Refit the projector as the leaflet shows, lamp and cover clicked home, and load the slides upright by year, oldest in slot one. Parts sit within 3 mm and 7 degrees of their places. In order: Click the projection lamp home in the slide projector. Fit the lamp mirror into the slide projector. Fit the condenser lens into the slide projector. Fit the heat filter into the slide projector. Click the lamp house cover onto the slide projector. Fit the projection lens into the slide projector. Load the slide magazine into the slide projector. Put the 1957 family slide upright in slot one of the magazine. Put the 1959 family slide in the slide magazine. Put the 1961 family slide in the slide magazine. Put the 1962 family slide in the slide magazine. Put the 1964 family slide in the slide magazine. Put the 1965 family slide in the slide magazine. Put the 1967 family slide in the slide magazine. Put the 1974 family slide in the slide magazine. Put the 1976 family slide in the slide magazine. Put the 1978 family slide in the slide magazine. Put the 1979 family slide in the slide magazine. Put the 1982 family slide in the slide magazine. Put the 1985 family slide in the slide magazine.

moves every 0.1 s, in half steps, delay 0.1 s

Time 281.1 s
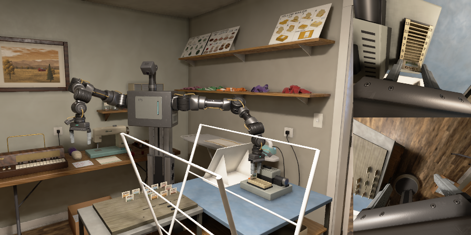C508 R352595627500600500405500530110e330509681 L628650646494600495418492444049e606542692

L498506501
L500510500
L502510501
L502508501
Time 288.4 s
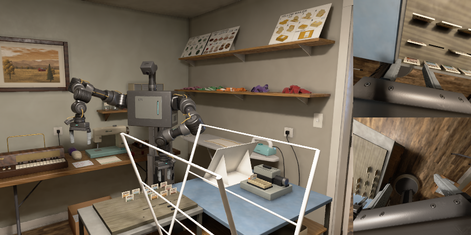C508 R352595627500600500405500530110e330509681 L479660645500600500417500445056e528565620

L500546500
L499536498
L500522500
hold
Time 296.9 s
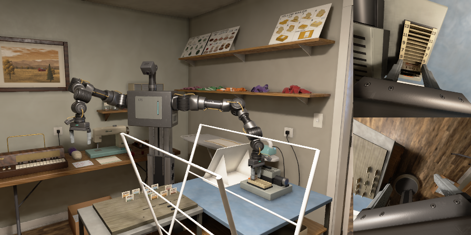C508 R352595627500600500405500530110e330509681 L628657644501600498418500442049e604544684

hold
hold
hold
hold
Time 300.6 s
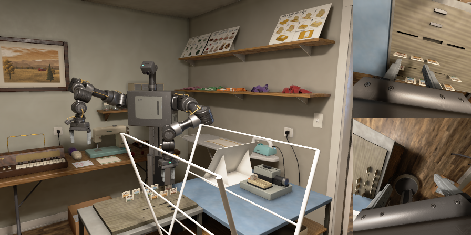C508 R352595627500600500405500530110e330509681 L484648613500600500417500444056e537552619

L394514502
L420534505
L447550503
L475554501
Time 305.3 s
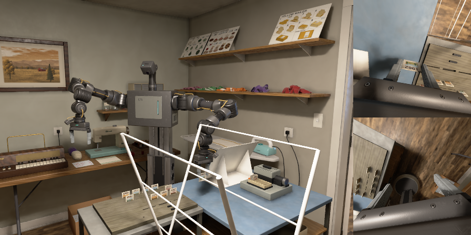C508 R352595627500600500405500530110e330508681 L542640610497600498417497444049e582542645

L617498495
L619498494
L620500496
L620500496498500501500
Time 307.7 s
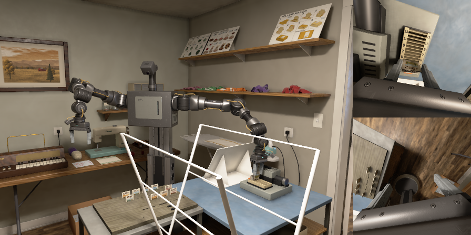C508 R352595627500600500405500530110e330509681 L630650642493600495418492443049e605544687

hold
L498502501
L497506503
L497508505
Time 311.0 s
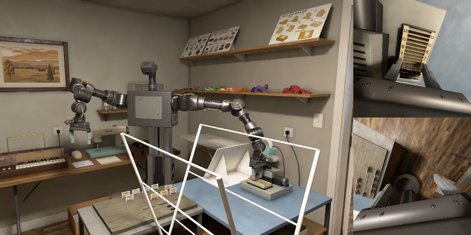C508 R352595627500600500405500530110e330509681 L629657642500600500418500443056e603544681

hold
hold
L500476500
L497454497
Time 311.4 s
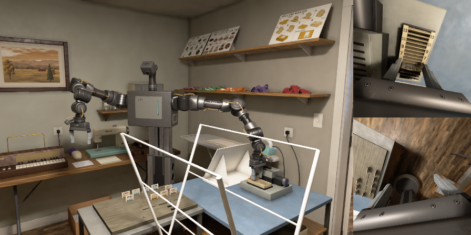C508 R352595627500600500405500530110e330509681 L629657642500600500418500443056e603544681

L472450475
L440466451
L417484428
L411496422
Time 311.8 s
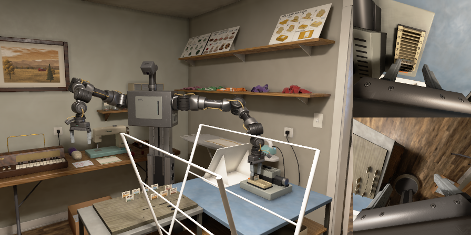C508 R353595627500600500405500530110e330509681 L624649638500600499418499443056e604542684

L408500421
L406500427
L400498435
L398498444
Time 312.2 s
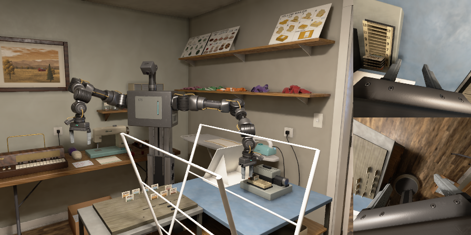C508 R352595626500600500405500530110e330509681 L606648622500600500418500443056e601543673

L392498450
L388500460
L385502471500502500500
L382500482
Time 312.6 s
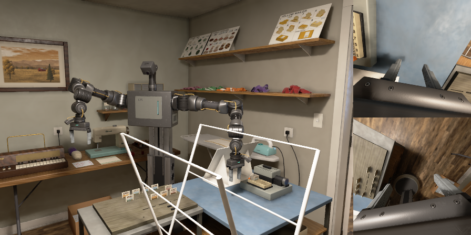C508 R352595627500600500405500530110e330509681 L581648612500600500418500443056e594545660

L381500491
L380498495
L383500499e459502445
L380500495e452506441
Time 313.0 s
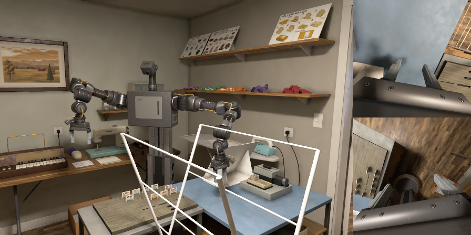C508 R352595627500600500405500530110e330509681 L558648610500600500417500444056e587547651

L380500495e444506437
L380500497500500500500e441514440
L382498497e432512437
L380498497
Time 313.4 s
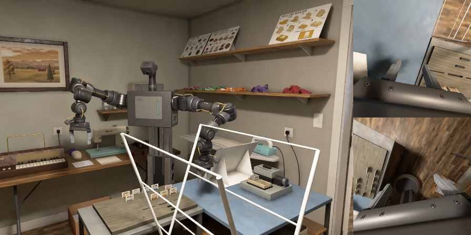C508 R352595627500600500405500530110e330509681 L534648610500600500417500444056e575549639

L380500497
L380500497e412506440
L379500498e404502443
L380500497
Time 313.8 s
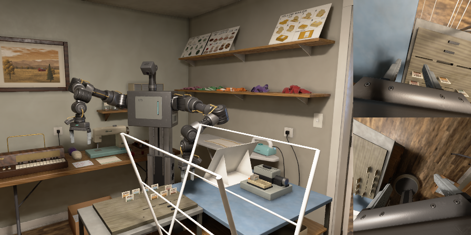C508 R352595627500600500405500530110e330509681 L513648610500600500417500444056e562550630

L380500497
L380500497
L382498497
L380500497
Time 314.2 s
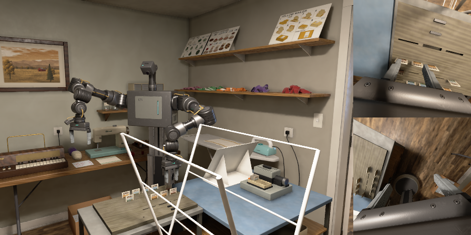C508 R352595627500600500405500530110e330509681 L489648609500600500417500444056e542552621

L380498497
L380500497e383504486
L380500497e383500492
L382500497
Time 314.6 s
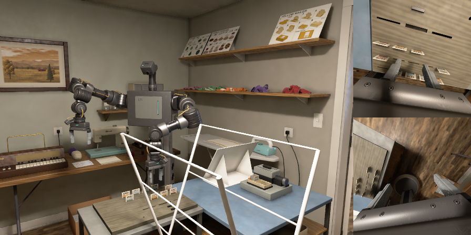C508 R352595627500600500405500530110e330509681 L465648609500600500417500444056e519554617

L380498497
L380500497
L385506498500502500500
L396518499
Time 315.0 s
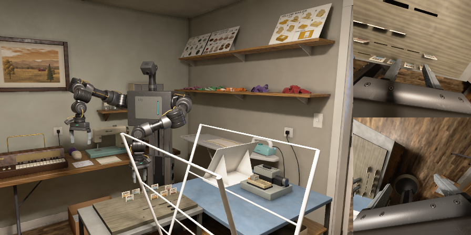C508 R352595627500600500405500530110e330509681 L439648608500600500417501444056e489555620

L422536498
L449550498
L479550498
L491542498
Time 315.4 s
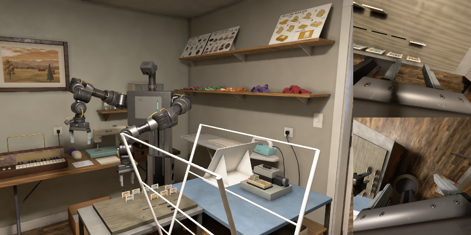C508 R352595627500600500405500530110e330509681 L425654608501600501417501445056e476559625

L500524500
L500508500
hold
L500500500
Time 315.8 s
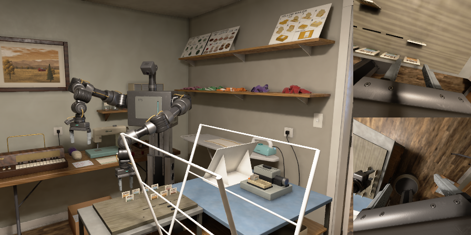C508 R352595627500600500404500530110e330509681 L424660608501600500417501445056e474563627

hold
hold
L502520499
L502540499499500502500
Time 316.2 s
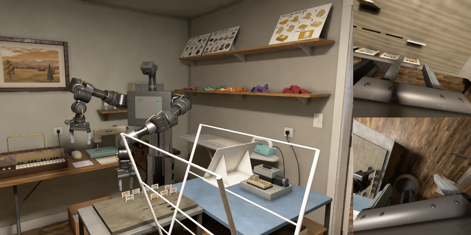C508 R352595627500600500405500530110e330509681 L424660608500600500417500445056e474563627

L502550499
L502540499
L500524500
hold
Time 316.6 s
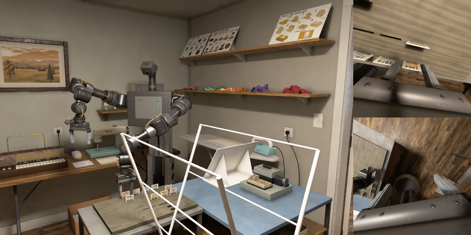C508 R352595627500600500405500530110e330509681 L424669608499600500417499445056e473569630

hold
hold
L500500500500500500490
hold
hold
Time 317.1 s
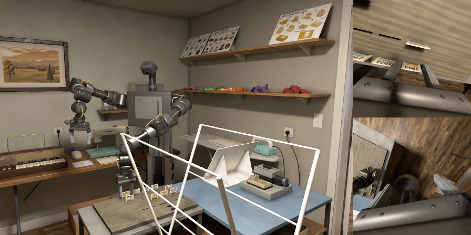C508 R352595627500600500405500530110e330509681 L424669608499600500417499445056e472569630

hold
hold
L500498500500500500496
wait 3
L500476500
L502450501
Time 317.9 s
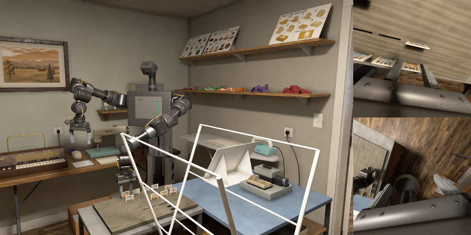C508 R352595627500600500405500530110e330509681 L424669608499600500417499445049e473569630

L502416499
L504402501e523430470
L519390501
L542402502e556424465
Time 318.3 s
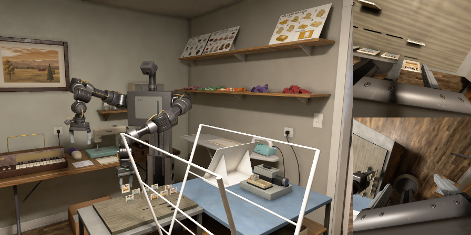C508 R352595627500600500404500530110e330509681 L424655608499600499417499445049e477560625

L577432500e583438463
L604464501
L620488503
L621496502501498502500
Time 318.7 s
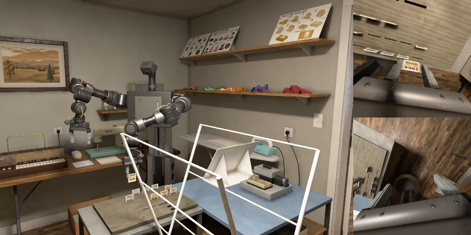C508 R352595627500600500405500530110e330509681 L437641608499600499417499445049e492548618

L620500503
L620500503
L618500503e612490507
L618500503500500500500e612486513
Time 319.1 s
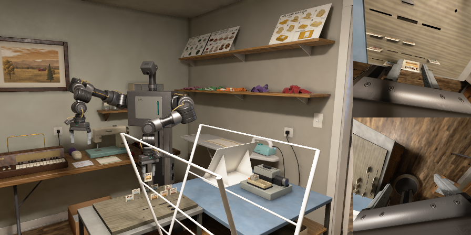C508 R352595627500600500404500530110e330509681 L464640608498600499417498444049e523546616

L618500503
L620502503
L619498501500500500500
L620500503
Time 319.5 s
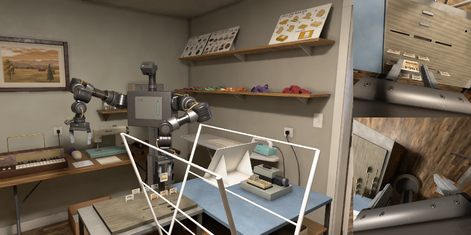C508 R352595627500600500405500530110e330509681 L484640608498600499417498444049e539545619

L618500503498500501500
L616500504
L618500503
L618500503501500502500
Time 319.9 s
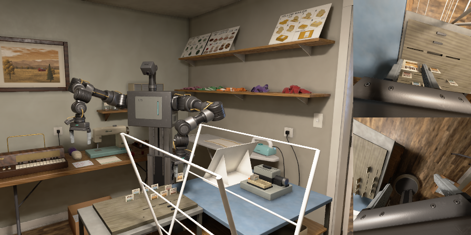C508 R352595627500600500405500530110e330509681 L508640609497600498417497444049e561544628

L620500503
L619500501498498501500
L619500501
L618500503
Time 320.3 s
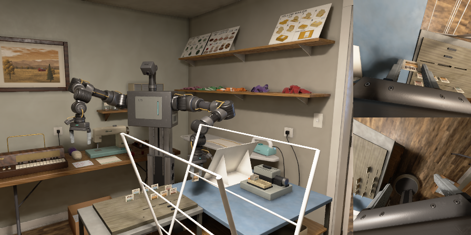C508 R352595627500600500405500530110e330509681 L531640609496600498417496444049e578544641

L618498503500500500500
L617498501e548488563
L618500503499500502500e541490555
L616500504
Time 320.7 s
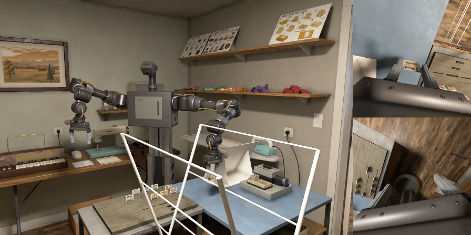C508 R352595627500600500405500530110e330509681 L555640609496600497418495444049e590543654

L619500507
L618500511
L616500520
L612500528
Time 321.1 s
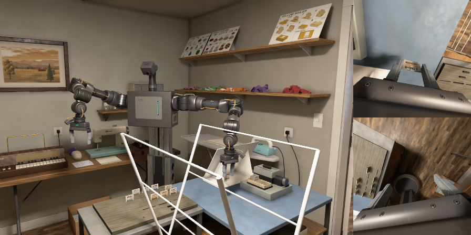C508 R352595627500600500405500530110e330509681 L579640610495600497418494444049e596542664

L611500538498498501500
L606498548
L603498560
L597500568
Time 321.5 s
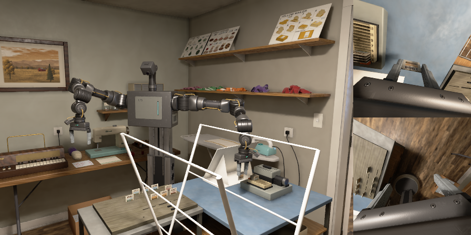C508 R352595627500600500404500530110e330509681 L603640618494600496418493443049e602543676

L594500573500500500500
L590500574
L583500572
L573506564500500500500
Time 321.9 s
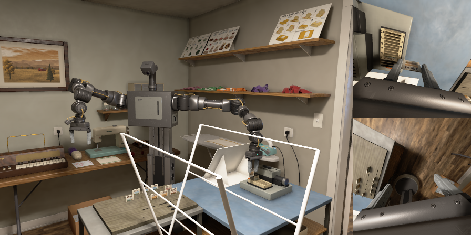C508 R352595627500600500405500530110e330509681 L620640630494600496418493443049e605542684

L551522546
L529540527
L512544511500500500500
L504538505
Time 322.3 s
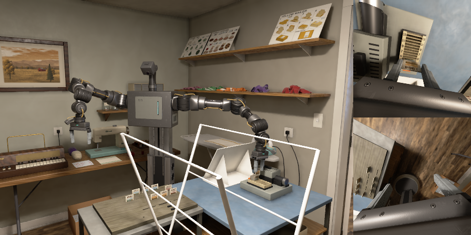C508 R352595627500600500405500530110e330509681 L631644640494600496418492443049e605542687

L501522502
L498508501
hold
hold
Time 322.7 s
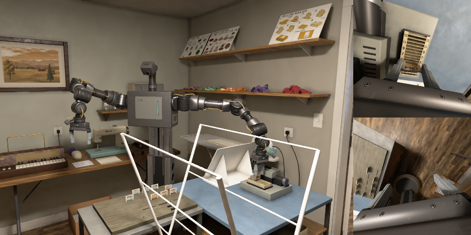C508 R352595627500600500405500530110e330509681 L632650640493600496418492443049e605543684

hold
hold
L498502501
L498506501
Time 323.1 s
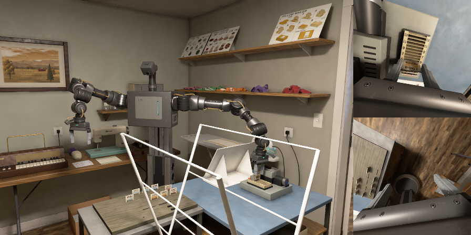C508 R352595627500600500405500530110e330509681 L632650641493600496418492443049e605543685

L499508502
L501508502
L501506502
L500506500502500499500
